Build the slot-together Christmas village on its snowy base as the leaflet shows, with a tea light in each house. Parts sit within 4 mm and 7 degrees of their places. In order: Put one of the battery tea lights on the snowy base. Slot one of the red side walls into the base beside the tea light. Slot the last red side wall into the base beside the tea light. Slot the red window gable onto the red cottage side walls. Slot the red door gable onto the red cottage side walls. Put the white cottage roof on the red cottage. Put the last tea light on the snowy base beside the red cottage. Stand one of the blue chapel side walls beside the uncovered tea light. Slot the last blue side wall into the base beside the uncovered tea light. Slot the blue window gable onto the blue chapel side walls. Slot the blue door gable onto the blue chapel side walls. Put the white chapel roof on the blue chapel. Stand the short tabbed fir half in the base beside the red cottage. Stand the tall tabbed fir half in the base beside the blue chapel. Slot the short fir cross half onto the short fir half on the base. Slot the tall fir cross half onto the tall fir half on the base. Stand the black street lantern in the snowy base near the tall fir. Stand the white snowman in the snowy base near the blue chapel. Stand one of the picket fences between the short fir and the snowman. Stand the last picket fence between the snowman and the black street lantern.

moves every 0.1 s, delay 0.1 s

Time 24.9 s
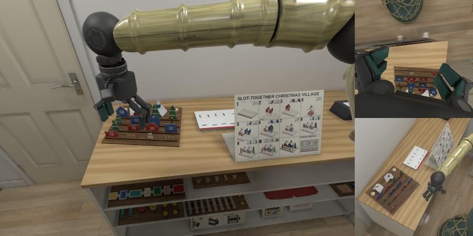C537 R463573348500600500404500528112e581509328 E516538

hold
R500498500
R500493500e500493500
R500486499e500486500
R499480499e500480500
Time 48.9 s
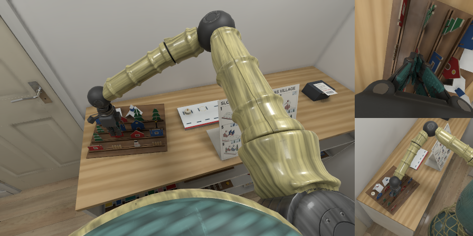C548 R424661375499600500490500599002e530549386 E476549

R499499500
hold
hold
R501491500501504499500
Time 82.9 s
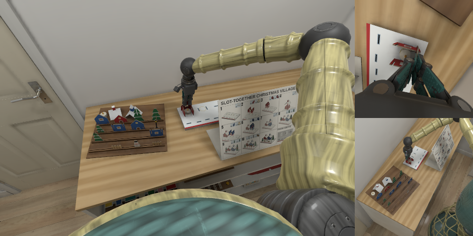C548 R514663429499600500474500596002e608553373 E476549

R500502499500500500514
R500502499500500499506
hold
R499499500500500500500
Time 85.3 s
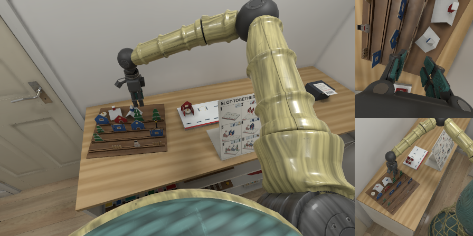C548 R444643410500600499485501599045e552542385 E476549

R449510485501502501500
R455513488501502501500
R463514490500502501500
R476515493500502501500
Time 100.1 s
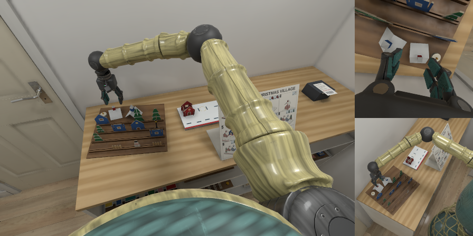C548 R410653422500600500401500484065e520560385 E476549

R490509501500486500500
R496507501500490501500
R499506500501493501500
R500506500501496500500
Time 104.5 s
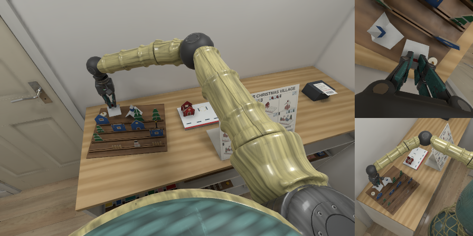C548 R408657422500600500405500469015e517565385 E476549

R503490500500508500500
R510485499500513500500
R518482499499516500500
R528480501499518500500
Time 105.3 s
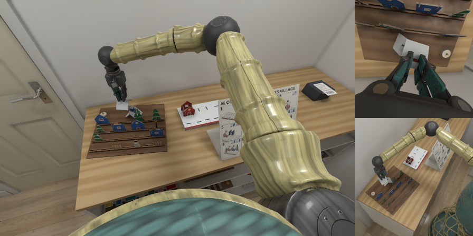C548 R431643422499600500401499514015e541552387 E476549

R555486501499514499500
R554487501499513499500
R555488500499513499500
R555488500499515499500
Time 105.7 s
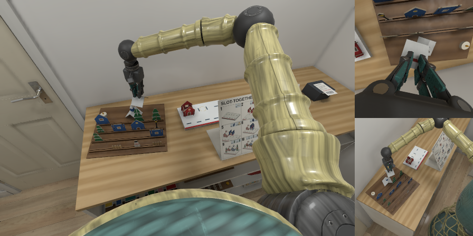C548 R454638423499600500406499534015e563546386 E476549

R555489501499517500500
R555490501499516500500
R556490501499515499500
R556492500499516499500
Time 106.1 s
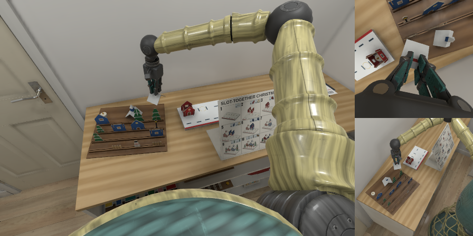C548 R478633423499600499417499555015e585542380 E476549

R555495500500517499500
R553500501500518499500
R550504501499518499500
R543508500499519499500
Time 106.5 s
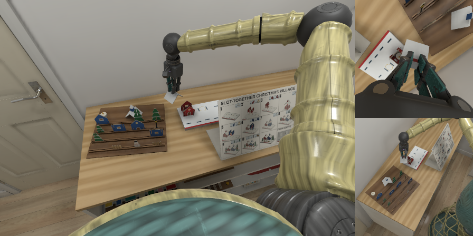C548 R501633423499600499434500575015e605542373 E476549

R536512500500519499500
R528517500500519499500
R521521500500518500500
R513522500500516500500
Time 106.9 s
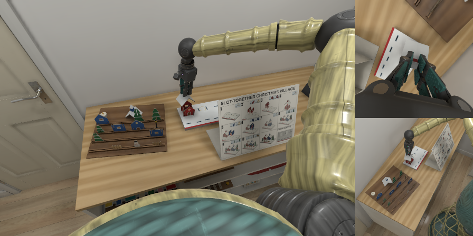C548 R515642423499600499461501592015e614546368 E476549

R507520500500513500500e504510500
R503516500500510499500
R501512499500506500500
R500508499500503500500
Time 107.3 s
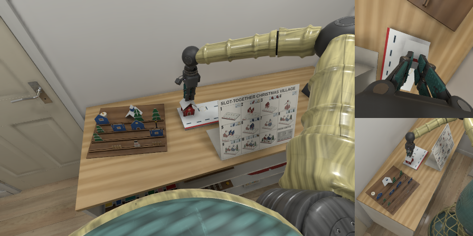C548 R516648423499600499472501596015e614549369 E476549

R500506499
R499504500
hold
hold
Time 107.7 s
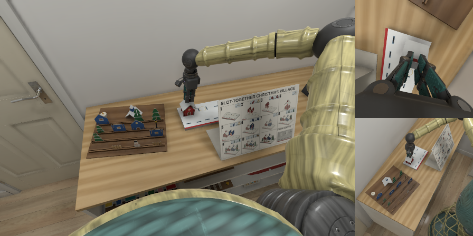C548 R516650423499600499473501596015e614549369 E476549

R500499499
hold
hold
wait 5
R499503499
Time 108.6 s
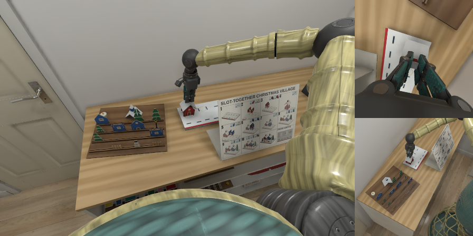C548 R516650423499600499473501596015e614549369 E476549

R500507499
R500508499
R500506499
R499504499
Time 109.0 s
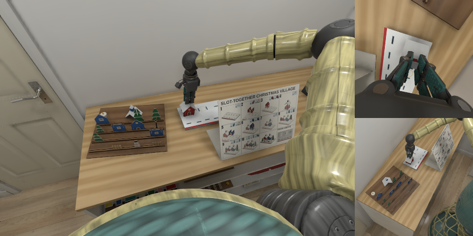C548 R516653423500600499473501596015e614550370 E476549

R499503499
hold
hold
R500501500501500500514
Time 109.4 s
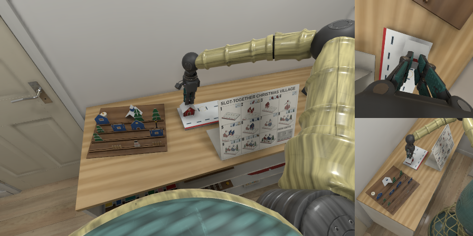C548 R516654423500600499473501596015e613551370 E476549

R500501500500500500513
R500501499500500500500
hold
hold
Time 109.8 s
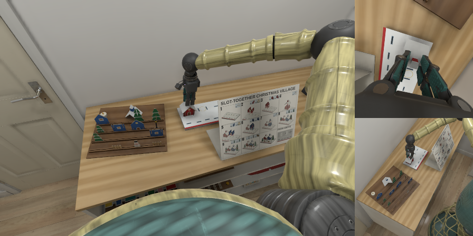C548 R516654423499600499473501596028e613551370 E476549

R499499500
R499499500
hold
hold
R500488499
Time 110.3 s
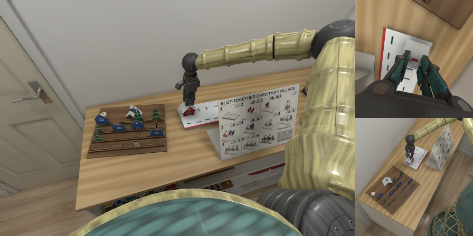C548 R516654423499600499473501596028e613551370 E476549

R497476499
R485467499
R470466499
R455475499500501500500
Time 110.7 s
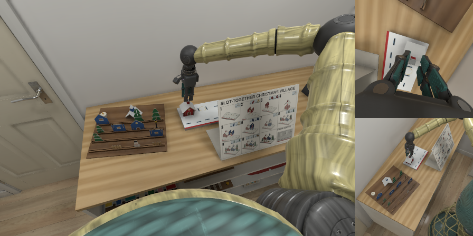C548 R508640423499600499474500596028e610545370 E476549

R447487498e459491518
R443497497e453496520
R443501498500500500537e451498519
R444504498
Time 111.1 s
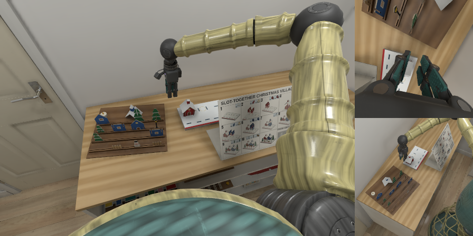C548 R487639422500600499474501597028e591542378 E476549

R444506498
R444507497501501500500
R444509497
R444509498
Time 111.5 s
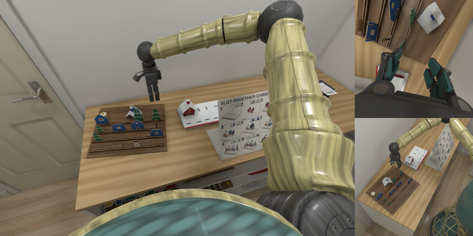C548 R462642421500600499475501597065e568543384 E476549

R444510498
R444510498
R445511497
R445511497
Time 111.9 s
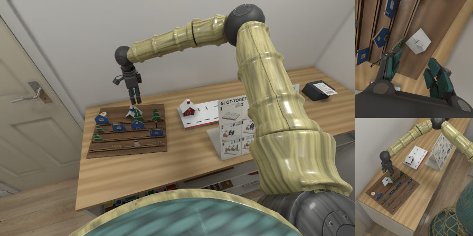C548 R438646421500600499475501597065e545547387 E476549

R445511498
R445512499501501501500
R445514498
R446515498
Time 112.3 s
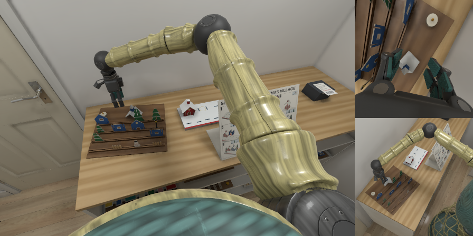C548 R414652420500600499476501597065e521554385 E476549

R448516498
R455517499
R463518499
R475518500
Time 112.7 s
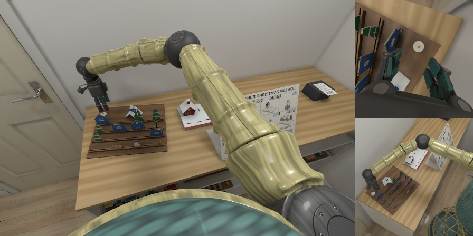C548 R395659419500600498476502597065e501564380 E476549

R486516500502501501500
R495513501
R500509501
R501505500500500500500
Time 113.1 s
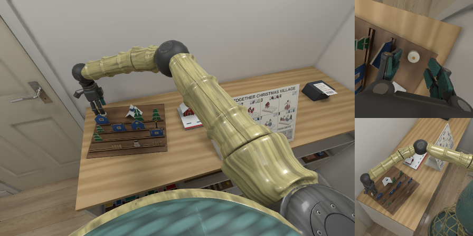C548 R391665419500600500477500597065e496568378 E476549

hold
hold
hold
hold
hold
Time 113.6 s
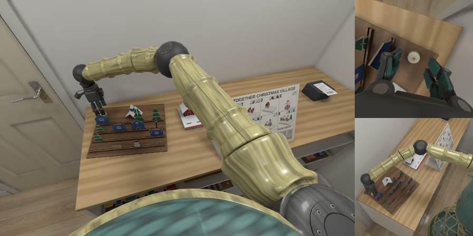C548 R391665419500600500477500597065e496569378 E476549

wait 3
R501508500500500500482
R501517500
R501520500
R500517500
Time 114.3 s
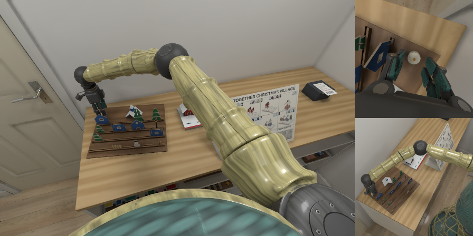C548 R391670419500600500477500597047e496572378 E476549

R500513500
R500510499
R500505500
hold
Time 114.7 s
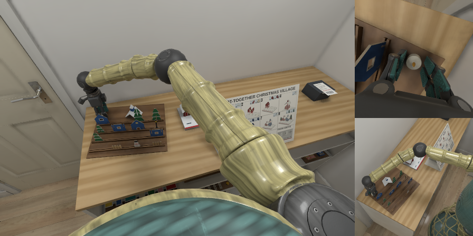C548 R391675419500600500477500597047e495575377 E476549

hold
R500499500500500500480
hold
hold
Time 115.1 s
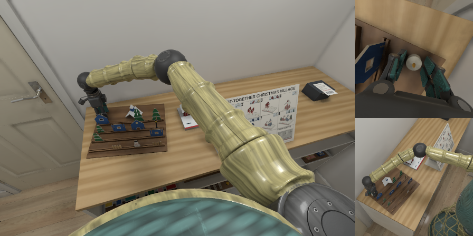C548 R391675419500600500477500597034e495575377 E476549

hold
R500499499
R500492499
R500483500500500500490
R500476500
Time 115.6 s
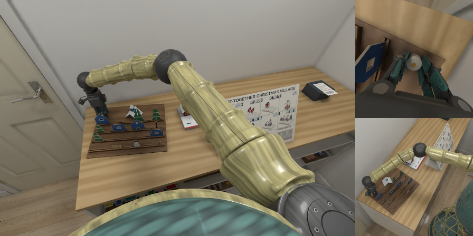C548 R391673419500600500477500597034e496573378 E476549

R500475500500500500500
R500484500
hold
hold
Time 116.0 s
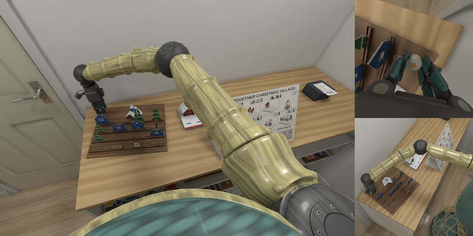C548 R391665419500600500477500597033e497569378 E476549

hold
hold
hold
R506491500
R514482501500501500500
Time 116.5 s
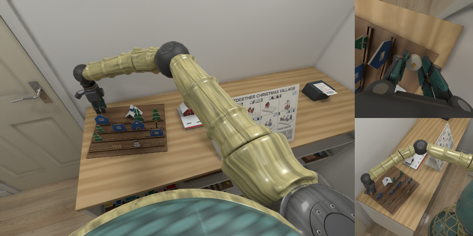C548 R392664419500600500477500597033e498568379 E476549

R529477503500502500500
R542478503500502500500
R550481504
R552483505499501500500
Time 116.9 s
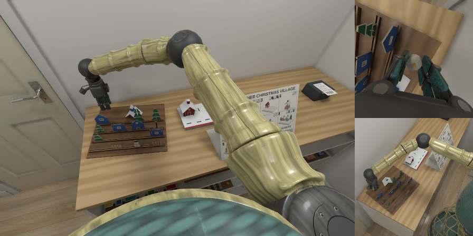C548 R405656420499600501479499598033e515557384 E476549

R553486505
R554487504499501499500
R555488504
R555489504499501499500
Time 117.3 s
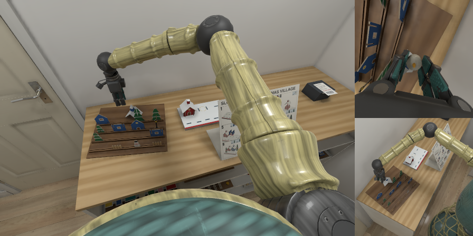C548 R431649422499600501481499598033e538550387 E476549

R555490505
R555491505499501500500
R555491504
R555491504500501499500
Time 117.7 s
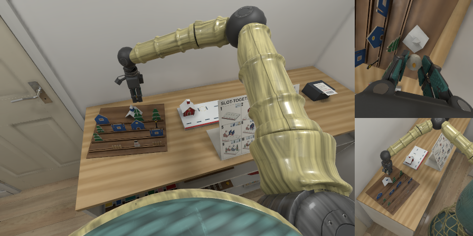C548 R452646424499600500482499598033e561546386 E476549

R554491505500501499500
R554492504
R555492504499501499500
R555493504
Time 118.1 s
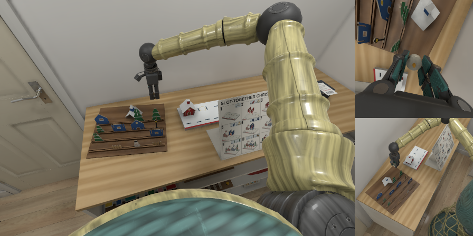C548 R478642425499600500483499599033e582543381 E476549

R554494505500501500500
R554496505500501500500
R555498504500501499500
R554500504500501499500
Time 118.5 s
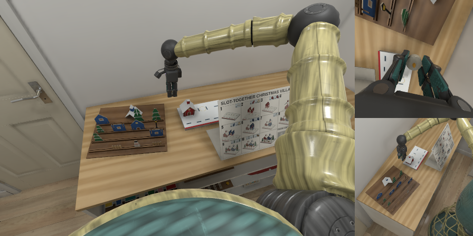C548 R499640427498600500484499599033e602544374 E476549

R554504504500502499500
R553509504
R551516503
R548522503500502500500e532518483
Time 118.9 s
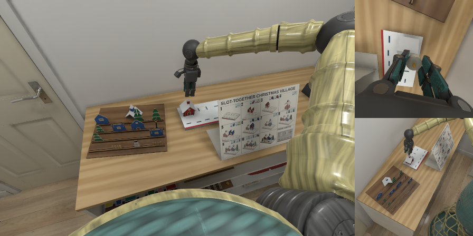C548 R522643429499600501486499599033e619548366 E476549

R540531503e523519488
R531538502500502500500e513518494
R518539501e505515499
R509535500500501499500e499513503
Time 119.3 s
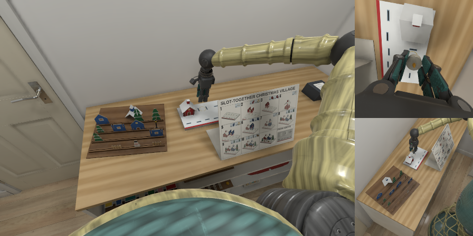C548 R538658430499600500489500599033e626555362 E476549

R502525500e495509505
R500517499e497505503
R500511499
R500508499
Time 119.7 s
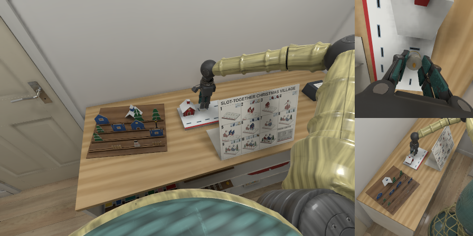C548 R540668430500600500490500599033e624558364 E476549

hold
hold
hold
hold
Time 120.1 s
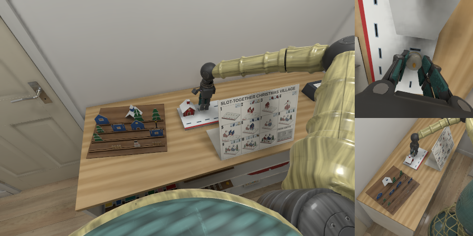C548 R540670430499600500490500599033e624558364 E476549

hold
R499500500
hold
R499499499
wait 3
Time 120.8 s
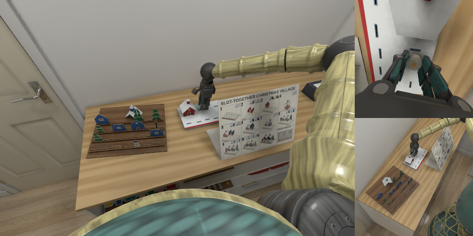C548 R540670430499600500490500599033e624558364 E476549

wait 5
R499502499
R500504499
R500505499
R500505499
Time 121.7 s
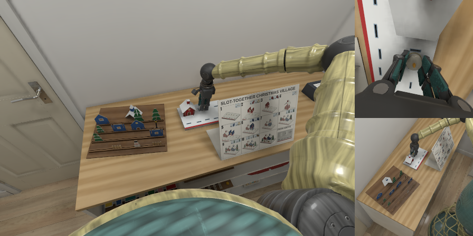C548 R540671430500600500490500599033e624559364 E476549

R499504500
R499503500
hold
hold
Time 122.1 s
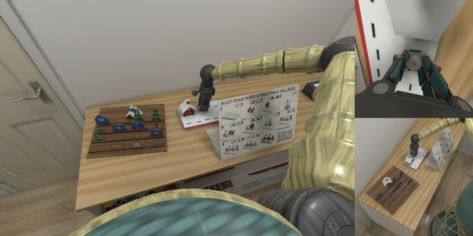C548 R540673430500600500490500599033e623559365 E476549

R500500499501500500514
R500500499500500500513
hold
R499500500
